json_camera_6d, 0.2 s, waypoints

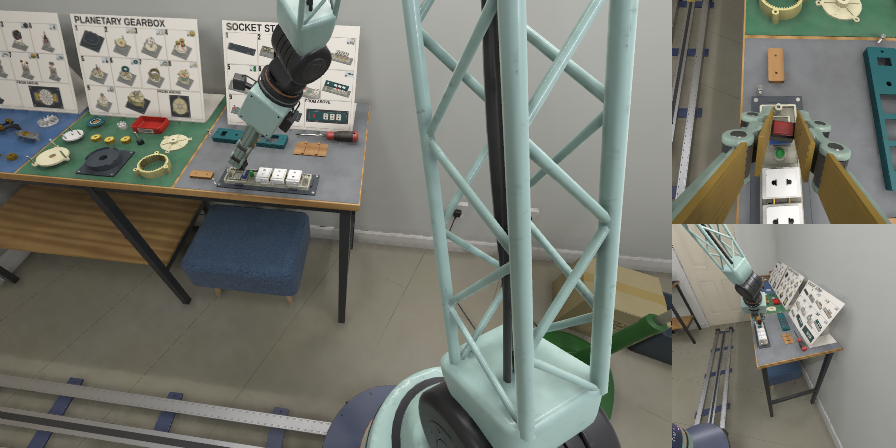R -250 -180 807, -56 40 73, 28 -74 62, 27. Base. Camera 590, 0 -64 -77
{"arm": {"position": [-0.250, -0.180, 0.807], "rotation": [-0.783, -0.546, -0.298, 0.278, -0.736, 0.618], "gripper": 0.027}, "base": [0.000, 0.000, 0.000]}

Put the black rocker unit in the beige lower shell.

{"arm": {"position": [-0.267, -0.177, 0.813], "rotation": [-0.780, -0.475, -0.408, 0.142, -0.769, 0.624], "gripper": 0.000}, "base": [0.000, 0.000, 0.000]}
